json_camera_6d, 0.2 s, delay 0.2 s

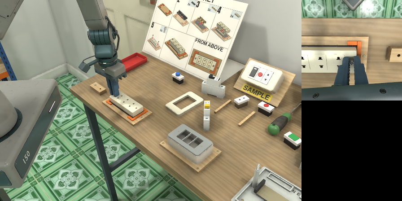R -127 -30 1022, 9 78 61, -73 -37 58, 8. Camera 636, -9 -79 -61
{"arm": {"position": [-0.127, -0.030, 1.022], "rotation": [-0.677, 0.502, -0.538, -0.730, -0.366, 0.577], "gripper": 0.008}}

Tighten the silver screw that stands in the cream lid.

{"arm": {"position": [-0.127, -0.028, 1.025], "rotation": [-0.876, 0.361, -0.320, -0.473, -0.512, 0.717], "gripper": 0.000}}
